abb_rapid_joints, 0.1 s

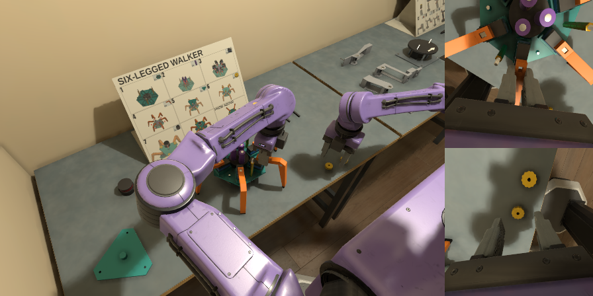R joints 68 69 104 136 -64 -110 -7, 360 -215 57, 0 0 -100, -95 -31 0, 50. L joints 100 19 82 99 -50 -101 -41, 447 -5 114, 0 0 -100, 49 -87 0, 15. Torso joints 692. Base. Camera 100 361 745, 54 -34 -77, -55 -83 -2
T_ROB_R: MoveAbsJ [67.9,69.3,104.2,135.6,-64.4,-110.5,-6.8], vmax, fine, tool0;
T_ROB_R: g_MoveTo 50.5;
T_ROB_L: MoveAbsJ [100.3,19.4,81.7,98.7,-50.1,-101.1,-41.4], vmax, fine, tool0;
T_ROB_L: g_MoveTo 15.3;
Set_torso [692.1];
Set_base [0.0,0.0,0.0];

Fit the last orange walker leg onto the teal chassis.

T_ROB_L: MoveAbsJ [100.0,19.4,81.5,98.5,-50.5,-100.8,-41.7], vmax, fine, tool0;
T_ROB_L: g_MoveTo 7.4;
Set_base [-0.1,0.0,0.0];
